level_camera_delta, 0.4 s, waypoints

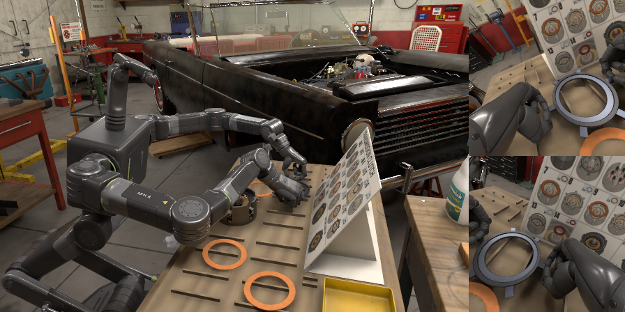R 174 619 1009, 9 95 30, 96 0 -29, 0, tips 17 40 106, 19 51 108, 7 44 68, -10 41 61, -21 40 55. L 213 621 1167, -9 95 -29, -96 -1 27, 0, tips 17 -40 106, 19 -51 108, 7 -44 68, -10 -41 60, -21 -40 55. Base. Camera 642, -1 40 92, 100 3 0

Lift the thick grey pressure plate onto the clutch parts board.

R500507503500500500500t501502499i501498498m500500500r500500500l500500500 L499507497500500500500t501498498i500503498m500500501r499501500l500500500
